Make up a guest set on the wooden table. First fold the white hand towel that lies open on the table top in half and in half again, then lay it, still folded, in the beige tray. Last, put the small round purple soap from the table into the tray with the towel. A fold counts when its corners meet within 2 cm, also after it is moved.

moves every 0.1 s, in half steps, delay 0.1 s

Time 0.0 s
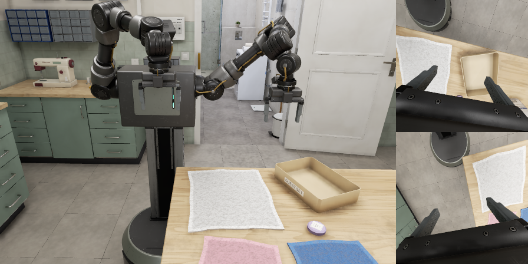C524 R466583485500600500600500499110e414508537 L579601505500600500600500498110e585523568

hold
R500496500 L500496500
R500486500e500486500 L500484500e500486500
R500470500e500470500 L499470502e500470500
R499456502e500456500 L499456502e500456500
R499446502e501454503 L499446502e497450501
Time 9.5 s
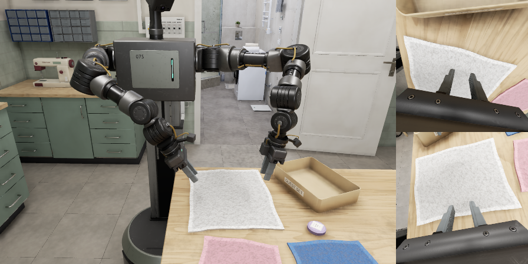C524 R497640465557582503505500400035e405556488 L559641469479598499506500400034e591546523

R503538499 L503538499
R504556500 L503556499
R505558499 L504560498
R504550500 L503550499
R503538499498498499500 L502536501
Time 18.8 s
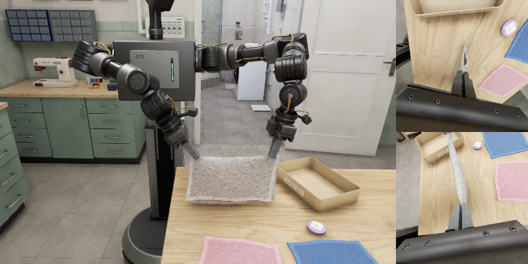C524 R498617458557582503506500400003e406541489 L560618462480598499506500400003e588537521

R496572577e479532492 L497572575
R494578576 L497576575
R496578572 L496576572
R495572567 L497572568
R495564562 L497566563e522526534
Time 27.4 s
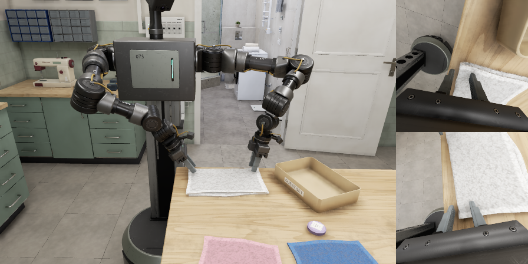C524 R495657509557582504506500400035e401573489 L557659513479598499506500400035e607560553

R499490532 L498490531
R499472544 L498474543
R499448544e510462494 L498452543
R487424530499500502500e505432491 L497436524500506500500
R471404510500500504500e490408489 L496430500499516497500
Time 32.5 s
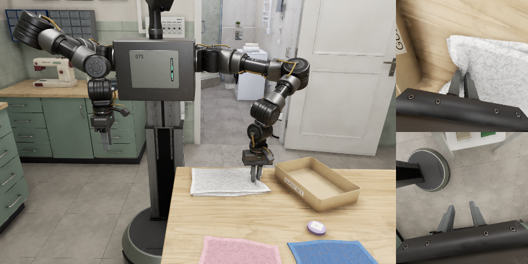C524 R414622489500600500506500400035e363519496 L556661492500600500400500494008e595560527

hold
hold
L503510502501500498500
hold
hold
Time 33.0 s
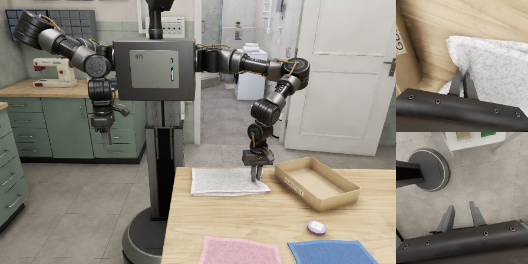C524 R414622489500600500506500400035e362519496 L556661492500600500400500495008e595560527

L495488501
L486464501
L469436498e492466486
Re500500500 L453418497e486454477
L432414497
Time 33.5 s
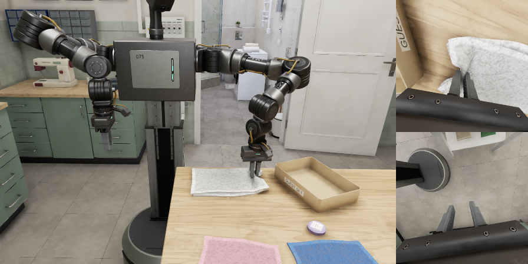C524 R414622488500600500506500400035e363519496 L552652491500600500400500495008e593554525

L422426498e462450454
L410446495e445448439
L403470496e430464430
L395500496e423492426
L397524497e419514429
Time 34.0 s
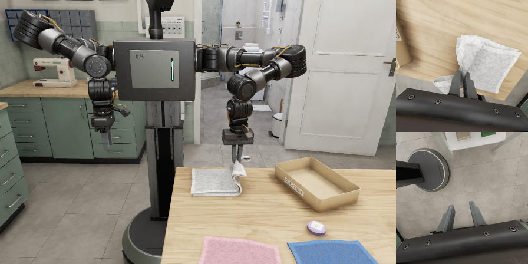C524 R414622488500600500506500400035e362519496 L530638490501600500400501495008e579545509

L413540497
L429546497
L445548498
L456548499
L465544500
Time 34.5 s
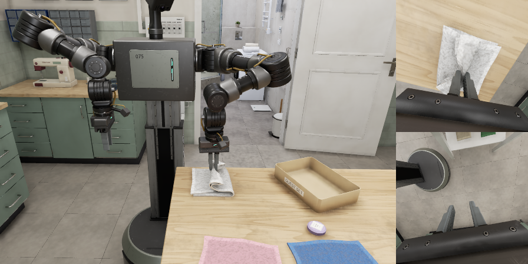C524 R414622488500600500506500400035e363519496 L511648489501600501400501495008e563553497

L472538500
L484522500
hold
L500500500
hold
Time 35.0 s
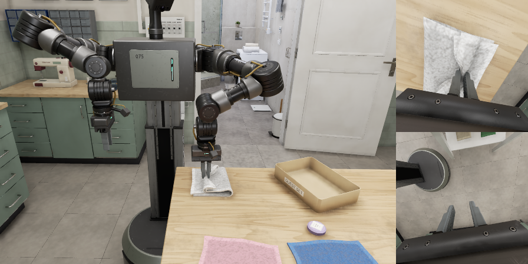C524 R414622488500600500506500400035e362519496 L506655489501600500400501495008e559557495

hold
L498500499500500500527
hold
hold
hold
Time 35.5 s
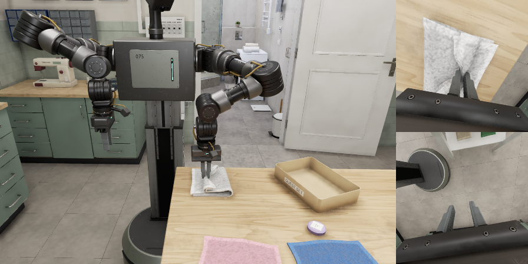C524 R414622488500600500506500400035e362519496 L506655489501600500400501495017e559557495

hold
hold
L488500500
L468500499
L448498497
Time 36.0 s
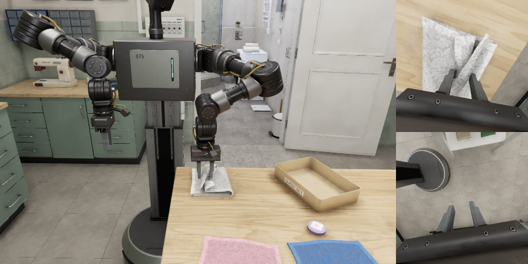C524 R414622488500600500506500400035e362519496 L504655489500600500400500495035e557558494

L437494497e438498475
L438480498e443486478
L445458498e452466483
L466442503499506502500
L494436510498518503500
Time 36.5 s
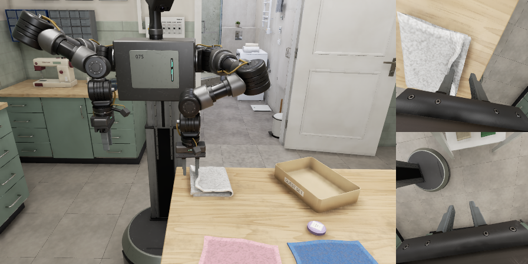C524 R414622488500600500506500400035e362519496 L490647488500600500400500496035e544552489

L514446515498536503500
L520466514495554504500
L519484511495564504500
L519492511494568506500
L520494514494568506500
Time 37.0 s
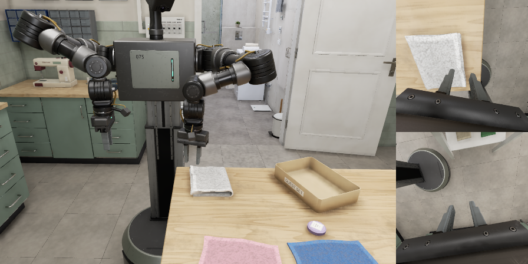C524 R414622488500600500506500400035e362519496 L494639492496600497409497541035e553547492

L522494518496568507500e542492520
L524494519497568505500e542492520
L525494517494568506500
L526498518494568506500
L526496518494568506500
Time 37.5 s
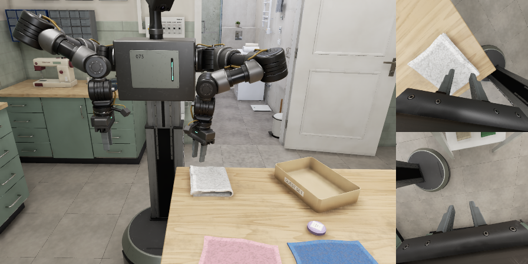C524 R414622488500600500506500400035e362519496 L499638496489599496444497583035e562546497

L525496520495566504500
L524496519495562504500
L519496516497552505500
L514498511498540503500
L509498505499526502500
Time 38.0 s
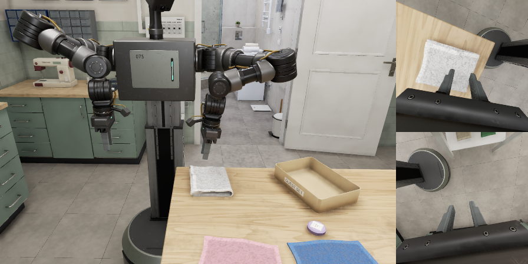C524 R414622488500600500506500400035e362519496 L505637500483599500496499600035e574548505

L503500502
hold
L500500500500500500500
hold
hold
L497524501500496500518
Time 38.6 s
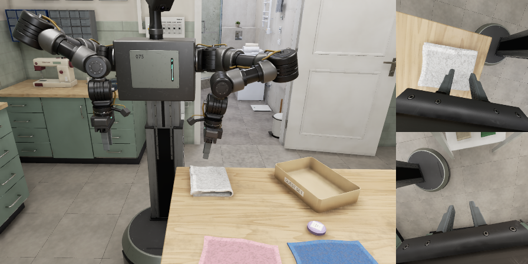C524 R414622488500600500506500400035e362519496 L506637501483599501501500600035e574548505

L496550500500494500500e489534491
L496568500500490500500e490544489
L495566497500490500500
L497554498
L499542502
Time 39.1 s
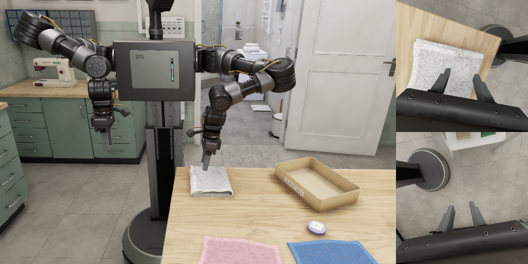C524 R414622488500600500506500400035e362519496 L505650500483599500495499600053e572556503

L499534502
L500534500
L500532500
L500530500
L500518500
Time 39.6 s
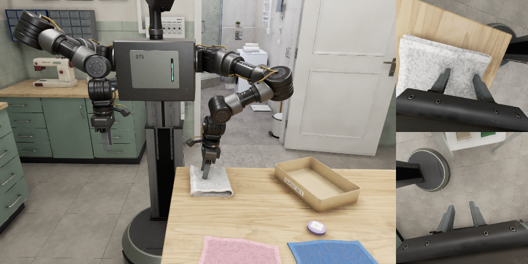C524 R414622488500600500506500400035e362519496 L505659500483599500495499600053e572564503

L500512500
L500514500500498500500
L500512500
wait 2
L500512500500500500490
L500512500500500500490
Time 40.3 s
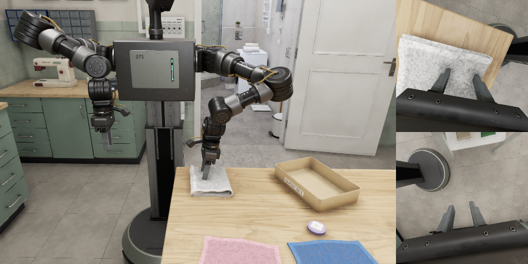C524 R414622489500600500506500400035e362519496 L505659500483599499494500600053e572564503

L500512500500500500490
L500512500502500501490
L502512501502500501490
L502512501500500500490
L502512501500500500490
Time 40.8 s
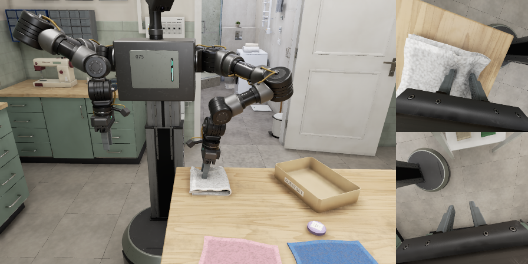C524 R414622489500600500506500400035e362519496 L504659500483598499494500600031e572565504

L502512501501500498490
L502512501501500498490
R501500498 L502512501501500498490
L502512501502500501490
L502512501502500501491
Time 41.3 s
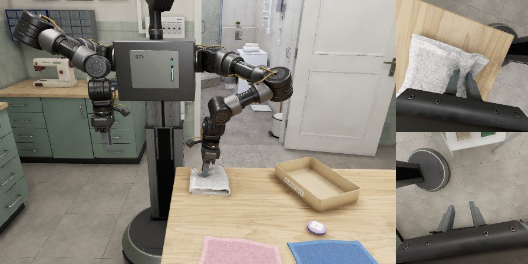C524 R414622489500600500506500400035e362519496 L504659500483599499494500600016e572564503

L502512501500500500492
L502514501500500500492
L502514501501500498493
hold
hold
